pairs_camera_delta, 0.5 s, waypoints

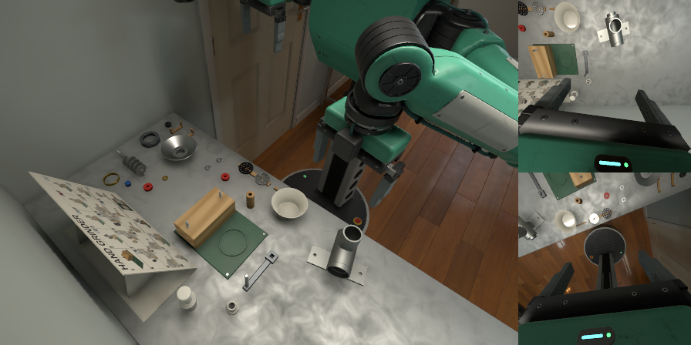R 6 -340 737, -1 63 78, -64 -60 48, 110. L 145 5 490, -1 63 78, 64 60 -48, 110. Base. Camera 864, 2 -63 -77

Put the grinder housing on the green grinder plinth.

R: position x=+4 y=-1 z=-1 rotation rx=-0.1 ry=-0.2 rz=+0.1 | L: position x=+4 y=-1 z=-1 rotation rx=-0.1 ry=-0.2 rz=+0.2 | base forward=+76 left=+31 turn_left=+10.5
